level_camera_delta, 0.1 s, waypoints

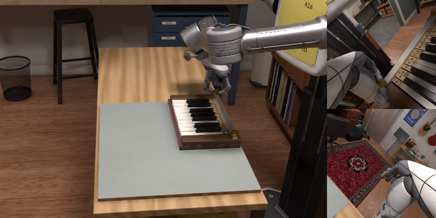R -98 217 1445, 0 100 0, -93 0 -37, 104, tips 9 -10 133, 25 112 135, 7 113 135, -11 113 131. L 222 754 1409, 1 100 0, -95 1 30, 7, tips 17 -34 122, 19 -67 123, 7 -49 68, -11 -47 60. Camera 810, 2 51 86, 100 -3 0

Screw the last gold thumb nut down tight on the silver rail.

R500500501500500500500 L500500500500500500493t500501500i499500500m500501501r500500500
